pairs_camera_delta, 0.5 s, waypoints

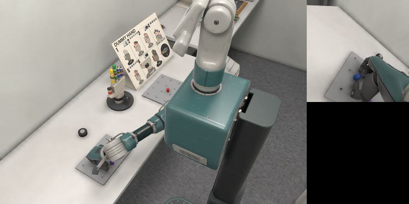R -240 285 1169, -1 70 72, -85 -38 36, 18, tips 17 24 106, 17 70 108, 7 44 74, -10 40 66, -21 39 60. Base. Camera 1809, 0 -70 -71

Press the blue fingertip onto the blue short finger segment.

position x=+0 y=+1 z=+1 grip=-9 thumb thumb_x=+0 thumb_y=+5 thumb_z=+0 index index_x=+1 index_y=-9 index_z=+0 middle middle_x=+0 middle_y=+0 middle_z=+0 ring ring_x=+0 ring_y=+0 ring_z=+0 little little_x=+0 little_y=+0 little_z=+0 | base forward=+0 left=+0 turn_left=+0.0
